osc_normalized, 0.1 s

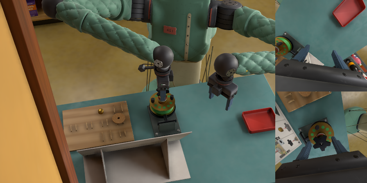R 624 -28 155, -1 0 -100, -98 -21 1, 68. L 689 214 203, 0 0 -100, 62 79 0, 75. Camera 1808 104 1514, -65 -13 -75, -16 99 -4

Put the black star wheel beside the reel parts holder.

[0.002, 0.000, -0.001, 0.000, 0.000, 0.000, 0.49, 0.000, 0.000, 0.000, 0.000, 0.000, 0.000, -0.37]
